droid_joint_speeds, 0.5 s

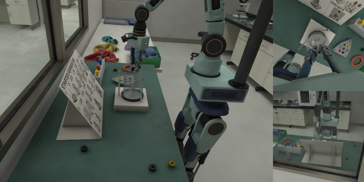R joints 14 10 8 129 -5 38 -48, 392 -50 211, 5 -4 -100, 71 -70 6, 22. Torso joints 458. Base. Camera 451 933 642, -7 -86 -50, -100 4 8

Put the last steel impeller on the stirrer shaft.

[0.00, 0.04, 0.00, 0.02, -0.01, -0.05, 0.01, 1.00, 0.000, 0.000, 0.000, 0.000]
